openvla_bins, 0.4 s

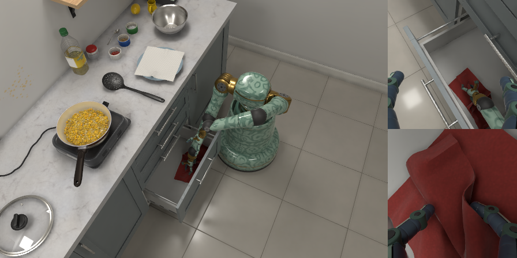R -42 293 2176, -22 86 46, -50 -50 71, 30, tips 0 -21 96, 0 20 96. L -11 104 1725, -50 68 54, -47 -73 49, 83, tips 0 48 97, 0 -48 97. Camera 2193, -3 -54 -84

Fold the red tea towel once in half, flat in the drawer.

128 129 128 128 128 128 93 128 128 128 128 128 128 128 128 128 128 128 128 255 128 128 128 128 128 128
